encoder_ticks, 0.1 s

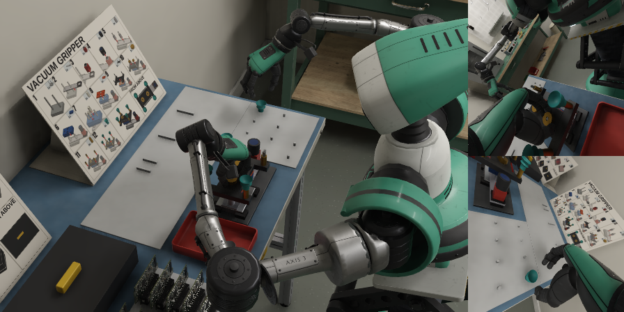R joints 76 86 -61 107 101 -59 -30, 506 -355 70, 7 -8 -99, 70 71 -1, 44, tips 15 18 124, 23 77 125, 6 76 125, -10 40 66, -21 39 59. L joints 96 46 -75 106 118 -76 -64, 439 46 107, 14 -9 -99, 50 87 -1, 20, tips 16 -30 124, 24 -66 125, 6 -65 125, -9 -40 61, -21 -39 55. Torso joints 189. Base. Camera 28 1088 1169, 27 -70 -66, -93 -37 0
2914,3031,1356,3268,3201,1378,1709,44,15,18,124,23,77,125,6,76,125,-10,40,66,-21,39,59,3137,2567,1197,3256,3389,1187,1321,20,16,-30,124,24,-66,125,6,-65,125,-9,-40,61,-21,-39,55,189,0,0,2048

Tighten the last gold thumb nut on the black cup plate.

2914,3032,1356,3270,3201,1379,1709,44,15,18,124,23,77,125,7,76,125,-10,40,66,-22,39,59,3126,2491,1216,3154,3442,1046,1115,5,16,-35,123,24,-63,124,6,-62,124,-9,-41,61,-21,-39,54,189,0,0,2048
